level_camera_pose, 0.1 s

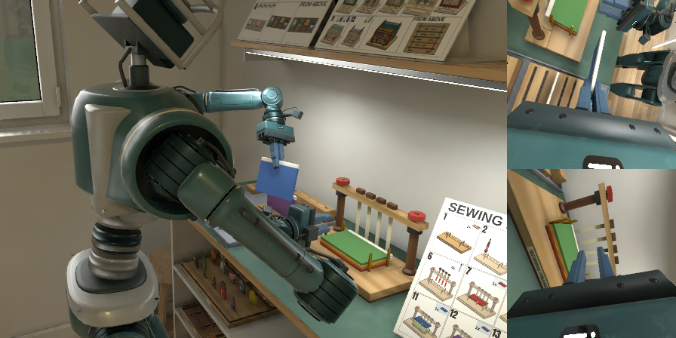R 193 488 1115, 75 13 65, 10 -99 8, 22. L 81 402 1334, 8 82 -57, -80 -29 -53, 5. Base. Camera 615, 1 30 95, 100 -2 0
R548622529575513565510401508022 L520601584508582443420471447005 B500500500

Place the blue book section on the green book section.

R545616528568492572493400495022 L528596574504572430430452447000
